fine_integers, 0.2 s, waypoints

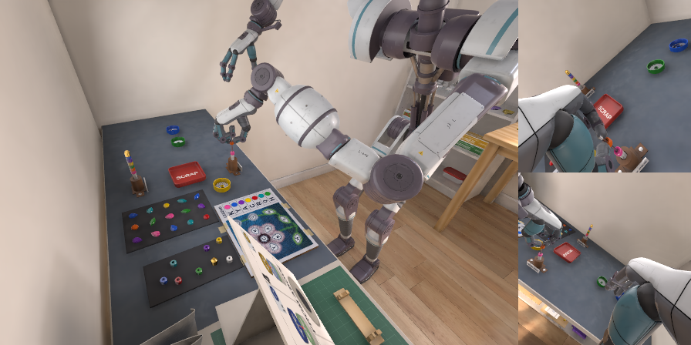R 484 -497 261, 0 0 -100, 100 0 0, 119, tips 21 -13 152, 30 130 154, 6 130 155. L 682 -239 115, 0 0 -100, -92 38 0, 0, tips 24 -43 134, 28 -70 136, 9 -56 79. Base. Camera 1036 446 557, -46 -66 -59, -83 55 3
48354,-49714,26149,-22218,-22209,-6,11900,2128,-1346,15195,2996,12955,15362,573,13024,15452,68197,-23850,11501,17453,-26111,-11,0,2409,-4334,13366,2789,-7026,13587,876,-5553,7889,0,0,0

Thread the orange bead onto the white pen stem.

48350,-49712,26148,-22218,-22209,-6,11900,2126,-1344,15195,2996,12954,15362,572,13023,15453,68185,-23852,10394,17597,-26077,6,32,2502,-5149,12948,2811,-6349,13228,880,-5472,7945,-14,-30,0
